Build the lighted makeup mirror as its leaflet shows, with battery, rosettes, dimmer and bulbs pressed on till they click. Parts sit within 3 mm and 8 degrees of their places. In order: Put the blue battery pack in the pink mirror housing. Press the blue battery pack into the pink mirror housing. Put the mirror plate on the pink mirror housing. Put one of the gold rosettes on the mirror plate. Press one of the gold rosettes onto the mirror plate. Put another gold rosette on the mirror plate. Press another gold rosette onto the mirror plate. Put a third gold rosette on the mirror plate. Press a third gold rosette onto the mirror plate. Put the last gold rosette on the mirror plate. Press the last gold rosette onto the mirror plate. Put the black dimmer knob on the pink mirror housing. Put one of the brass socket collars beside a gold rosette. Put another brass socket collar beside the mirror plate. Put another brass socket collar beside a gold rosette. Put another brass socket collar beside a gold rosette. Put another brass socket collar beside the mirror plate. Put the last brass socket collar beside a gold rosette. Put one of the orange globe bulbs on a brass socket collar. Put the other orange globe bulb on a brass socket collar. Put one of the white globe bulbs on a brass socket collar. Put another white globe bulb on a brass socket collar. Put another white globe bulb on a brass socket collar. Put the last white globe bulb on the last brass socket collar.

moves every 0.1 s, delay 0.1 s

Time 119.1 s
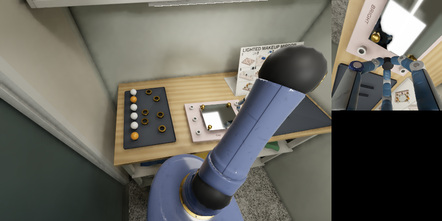C554 R604653356498599510483490598020t500484646i517509646m484510646e558546301

B501526500
B501518501
B501511500
hold
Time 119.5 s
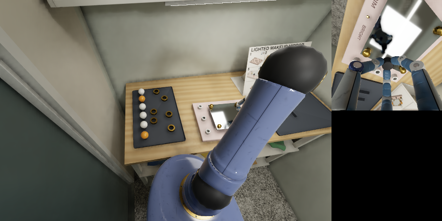C554 R605653356498599510483490598020t500485646i516509646m483510646e558546301

hold
hold
hold
hold
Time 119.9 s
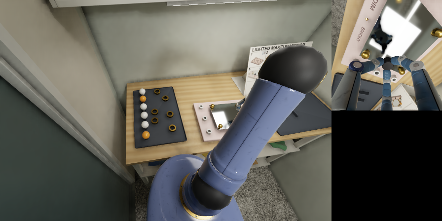C554 R604653356498599510483490598020t500485646i516509646m483510646e558546300

hold
R497502492500502500500
R493504482500503500500
R487506469500504500500
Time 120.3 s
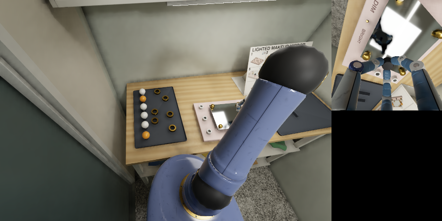C554 R603654353498599510485490598020t500485646i516509646m483510646e558545300

R484509461500505500500
R482513457500505500500
R484516460499504500500
R490519474
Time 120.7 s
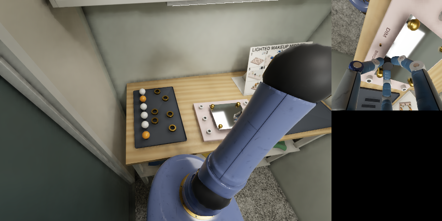C554 R597658338499599511492489599020t500485646i516509646m483510646e554540292

R496518489499501500500
R499512498
hold
hold
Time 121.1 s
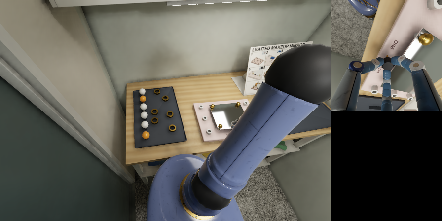C554 R595664333500599510493490599020t500485646i516509646m483510646e554540291

hold
R499502501
R498504501
R498504501
R499503500
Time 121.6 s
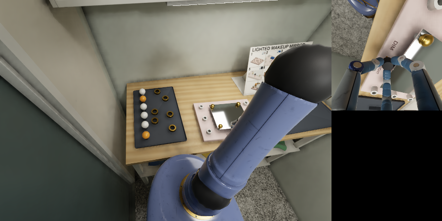C554 R594665333500599510493490599020t500485646i516509646m483510646e555541292

R500505500
R500507500
R500505500
hold
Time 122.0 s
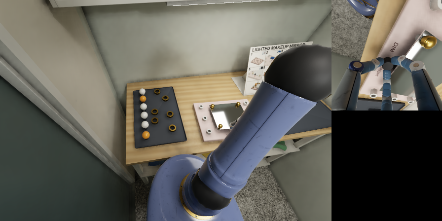C554 R594667333500599510493490599020t500485646i516509646m483510646e556541293

hold
R500502500
R500505500i480491489m520492489
R500506500
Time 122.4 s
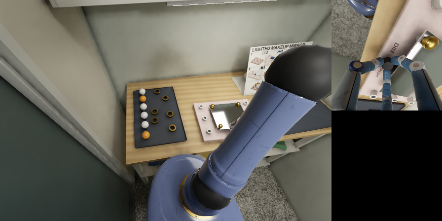C554 R594668333500599510493490599020t500485646i516509646m483510646e556542294

R500505500
R500505500
R500505500
R500505500
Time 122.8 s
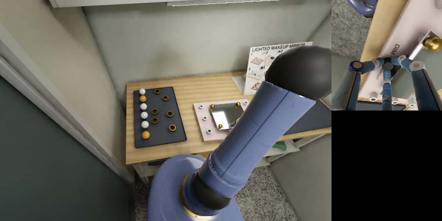C554 R594670333500599510493490599020t500485646i516509646m484510646e557542295

Rt500512494m519491491
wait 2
R500501500
R500498500
hold
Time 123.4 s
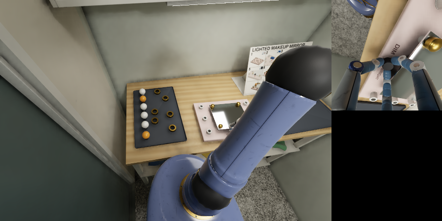C554 R594670333500599510493490599020t500485645i516510646m483511646e557542294

R500499501
hold
Rm520491489
hold
R500499500
R500498500
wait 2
Rt500506497i489495495m510495495
Rt500501500i499500500m501500500
Rt500499500i501500500m499501500
Rt500499500i501501500m499501500
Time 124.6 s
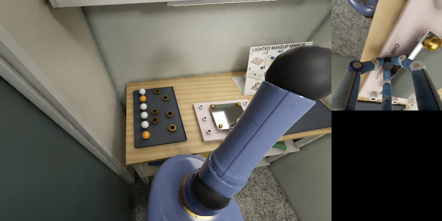C554 R594669333500599510493490599021t500484646i517510647m483511646e557542294

Rt500498499i501501499m499501499
Rt500498499i502501499m498501499
Rt500492500i505503500m495503500
hold
Rt500494501m497501501
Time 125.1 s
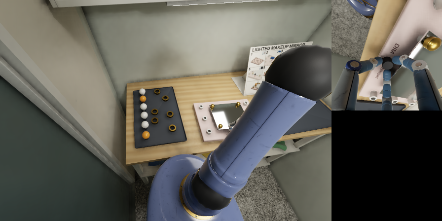C554 R594669333500599510493490599029t500479646i520512646m480512646e557542294

Ri501501500
R500495500
R500487500
R492479501500497500500
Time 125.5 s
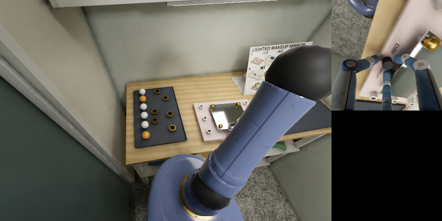C554 R594668333500599510493490599037t500474646i523513647m476514647e556542293

R478475503499491499500
R463476505498485499500
R454482506498481499500
R450487507498479499500
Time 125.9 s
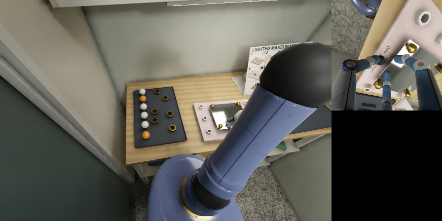C554 R586659334500600509481491598038t500474646i523513647m476514647e548537287

R448492508498477499500
R447495508498476499500
R446497507498475499500
R447498507498475499500
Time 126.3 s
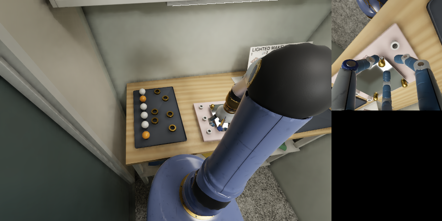C554 R564655337500600506450495586038t500474646i523513647m476514647e540535281

R446500507498474499500
R447502508498475500500
R447503508498476500500
R448505507498477500500
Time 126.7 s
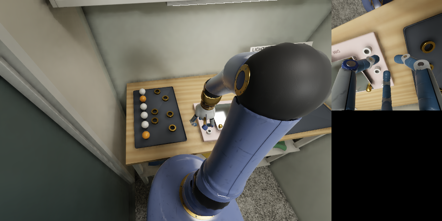C554 R541655341501600503422498562038t500474646i523513647m476514647e535534281

R447507507498477501500
R449511507498479501500
R454515507499482501500
R466518505499486501500
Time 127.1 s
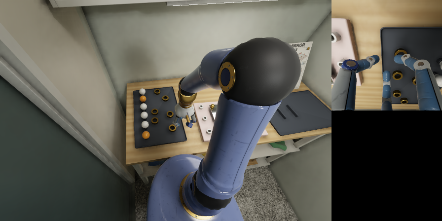C554 R519658344501600500406501533038t500474646i523513647m476514647e531536288

R482520503500492501500
R495516501500497501500
R500508500
hold
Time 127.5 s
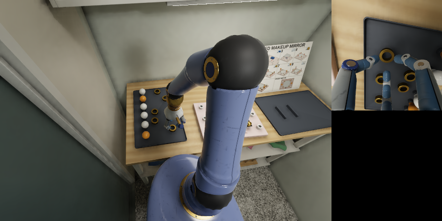C554 R510665345500600499402501520038t500474646i523513647m476514647e528540297

hold
hold
Rt500494500i505503500m496503500
Rt500492500i507504500m494504500
